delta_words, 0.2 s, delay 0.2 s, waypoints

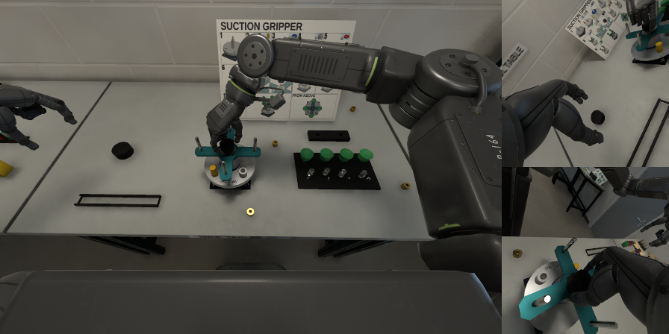R -58 357 295, 0 100 0, -83 0 -55, 28, tips 13 12 105, 13 67 106, 6 36 62, -8 34 53, -18 33 49. L -398 271 258, 0 100 0, -42 0 -91, 64, tips 12 -1 105, 20 -78 105, 5 -78 105, -9 -34 56, -18 -33 50. Base. Head 0 57. Camera 492, 0 84 54, 100 0 0

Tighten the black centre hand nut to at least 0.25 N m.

R right 1 near 1 ccw 1 open 1t499500500i500500500m500500500r500500502l500500501 L up 1 near 1 tipaway 0 open 1t500500500i500500500m500500500r500500500l500500500 B500500500 E498499
